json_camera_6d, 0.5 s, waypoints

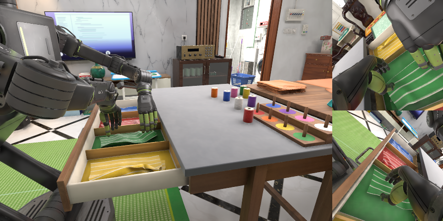R -237 83 789, 3 94 33, -18 -32 93, 40, tips 15 19 124, 21 74 125, 4 74 125, -13 75 122, -28 77 109. L -94 72 811, 3 94 34, -18 -33 93, 40, tips 15 -19 124, 21 -74 125, 4 -74 125, -13 -75 121, -27 -77 109. Base. Camera 1041, -2 -94 -33
{"right": {"position": [-0.237, 0.083, 0.789], "rotation": [-0.984, 0.084, -0.160, -0.179, -0.325, 0.929], "gripper": 0.040, "thumb": [0.015, 0.019, 0.124], "index": [0.021, 0.074, 0.125], "middle": [0.004, 0.074, 0.125], "ring": [-0.013, 0.075, 0.122], "little": [-0.028, 0.077, 0.109]}, "left": {"position": [-0.094, 0.072, 0.811], "rotation": [-0.983, 0.085, -0.162, -0.181, -0.326, 0.928], "gripper": 0.040, "thumb": [0.015, -0.019, 0.124], "index": [0.021, -0.074, 0.125], "middle": [0.004, -0.074, 0.125], "ring": [-0.013, -0.075, 0.121], "little": [-0.027, -0.077, 0.109]}, "base": [0.000, 0.000, 0.000]}

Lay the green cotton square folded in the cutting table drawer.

{"right": {"position": [-0.234, 0.104, 0.782], "rotation": [-0.982, 0.082, -0.170, -0.188, -0.487, 0.853], "gripper": 0.028, "thumb": [0.015, 0.026, 0.125], "index": [0.021, 0.068, 0.126], "middle": [0.004, 0.069, 0.126], "ring": [-0.013, 0.067, 0.122], "little": [-0.028, 0.069, 0.109]}, "left": {"position": [-0.091, 0.090, 0.807], "rotation": [-0.984, 0.077, -0.158, -0.176, -0.489, 0.854], "gripper": 0.029, "thumb": [0.015, -0.027, 0.124], "index": [0.021, -0.068, 0.125], "middle": [0.004, -0.069, 0.125], "ring": [-0.013, -0.067, 0.121], "little": [-0.027, -0.069, 0.109]}, "base": [0.000, 0.000, 0.000]}
